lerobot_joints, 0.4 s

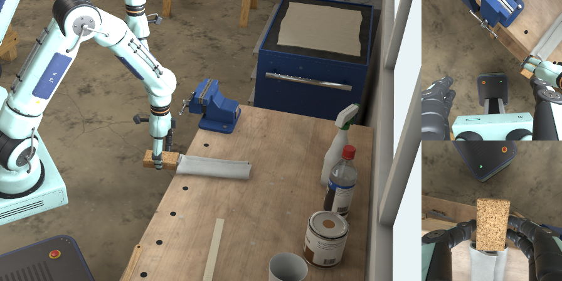R joints -26 31 -29 118 -21 41 -55, 511 -223 32, 0 0 -100, 59 81 0, 57, tips 0 -40 176, 15 39 178, -15 39 178. L joints -37 31 -3 84 -43 92 102, 532 -13 271, 0 0 -100, 0 -100 0, 152, tips 0 92 177, 15 -91 178, -15 -91 178. Torso joints 512. Camera -67 -1510 1131, 41 69 -59, 87 -49 3
{"right_j1.pos": -26.3, "right_j2.pos": 30.7, "right_j3.pos": -28.7, "right_j4.pos": 118.0, "right_j5.pos": -20.6, "right_j6.pos": 41.2, "right_j7.pos": -55.5, "right_grip.pos": 37, "right_thumb_x.pos": 0.0, "right_thumb_y.pos": -40.2, "right_thumb_z.pos": 176.4, "right_index_x.pos": 15.2, "right_index_y.pos": 39.3, "right_index_z.pos": 178.2, "right_middle_x.pos": -15.2, "right_middle_y.pos": 39.2, "right_middle_z.pos": 178.1, "left_j1.pos": -37.0, "left_j2.pos": 30.8, "left_j3.pos": -3.1, "left_j4.pos": 84.4, "left_j5.pos": -42.6, "left_j6.pos": 91.7, "left_j7.pos": 102.0, "left_grip.pos": 100, "left_thumb_x.pos": 0.0, "left_thumb_y.pos": 92.1, "left_thumb_z.pos": 176.6, "left_index_x.pos": 15.2, "left_index_y.pos": -90.6, "left_index_z.pos": 178.0, "left_middle_x.pos": -15.2, "left_middle_y.pos": -90.6, "left_middle_z.pos": 178.0, "t1.pos": 511.9}

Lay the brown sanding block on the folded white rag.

{"right_j1.pos": -25.0, "right_j2.pos": 31.3, "right_j3.pos": -28.4, "right_j4.pos": 116.2, "right_j5.pos": -20.6, "right_j6.pos": 42.1, "right_j7.pos": -56.9, "right_grip.pos": 28, "right_thumb_x.pos": 0.0, "right_thumb_y.pos": -28.1, "right_thumb_z.pos": 174.2, "right_index_x.pos": 15.2, "right_index_y.pos": 30.1, "right_index_z.pos": 176.8, "right_middle_x.pos": -15.2, "right_middle_y.pos": 28.8, "right_middle_z.pos": 176.1, "left_j1.pos": -37.0, "left_j2.pos": 30.8, "left_j3.pos": -3.1, "left_j4.pos": 84.4, "left_j5.pos": -42.6, "left_j6.pos": 91.7, "left_j7.pos": 102.0, "left_grip.pos": 100, "left_thumb_x.pos": 0.0, "left_thumb_y.pos": 92.1, "left_thumb_z.pos": 176.5, "left_index_x.pos": 15.2, "left_index_y.pos": -90.6, "left_index_z.pos": 178.0, "left_middle_x.pos": -15.2, "left_middle_y.pos": -90.6, "left_middle_z.pos": 178.0, "t1.pos": 511.9}
